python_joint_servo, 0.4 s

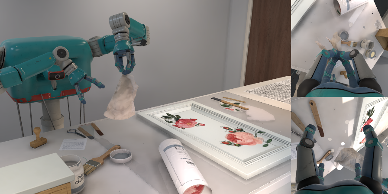R joints 77 27 -58 115 57 -78 67, 421 61 173, 41 49 -77, 72 35 60, 126, tips 0 -73 123, 72 0 123, 0 73 123, -72 0 123. L joints 97 45 -63 80 -97 85 52, 595 135 294, 44 -13 -89, 89 -4 45, 0, tips 0 2 119, 3 0 118, 0 -9 121, -6 0 120. Torso joints 477. Camera 1605 -476 566, -78 54 -30, 57 82 1
right.servo_j([1.351, 0.477, -1.017, 1.998, 0.989, -1.366, 1.178])
right.gripper.move(0.126)
right.move_thumb(0.000, -0.073, 0.123)
right.move_index(0.072, 0.000, 0.123)
right.move_middle(0.000, 0.073, 0.123)
right.move_ring(-0.072, 0.000, 0.123)
left.servo_j([1.699, 0.794, -1.106, 1.395, -1.685, 1.479, 0.910])
left.gripper.move(0.000)
left.move_thumb(0.000, 0.002, 0.119)
left.move_index(0.003, 0.000, 0.118)
left.move_middle(0.000, -0.009, 0.121)
left.move_ring(-0.006, 0.000, 0.120)
torso.move(0.477)

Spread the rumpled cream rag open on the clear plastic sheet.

right.servo_j([1.302, 0.477, -1.042, 2.049, 0.851, -1.342, 1.310])
right.move_middle(0.000, 0.073, 0.124)
right.move_ring(-0.073, 0.000, 0.123)
left.servo_j([1.693, 0.783, -1.104, 1.369, -1.672, 1.510, 1.154])
left.move_thumb(0.000, -0.020, 0.098)
left.move_index(-0.029, 0.000, 0.084)
left.move_middle(0.000, 0.030, 0.081)
left.move_ring(0.029, 0.000, 0.082)
torso.move(0.480)
